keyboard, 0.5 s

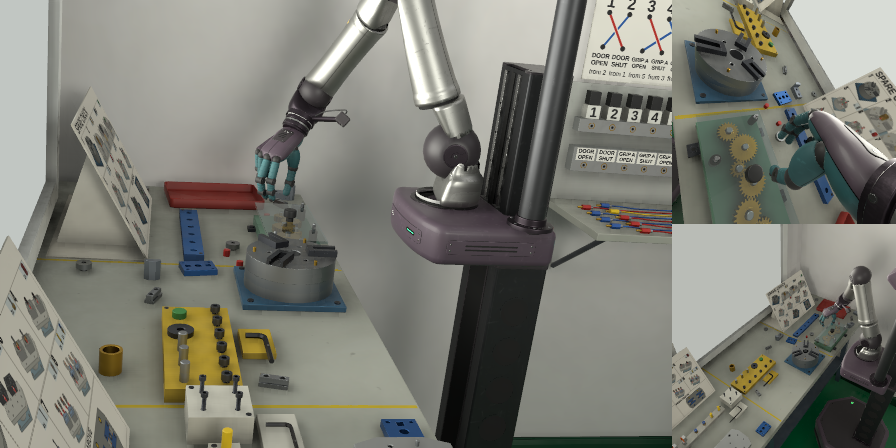R -66 510 1818, 0 100 0, -59 0 -81, 43, tips 15 18 124, 24 76 125, 6 76 125, -10 40 66, -22 39 59. Base. Camera 631, 3 30 95, 99 -11 0

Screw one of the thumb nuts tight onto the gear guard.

> a22 r2 s15 q20 x1
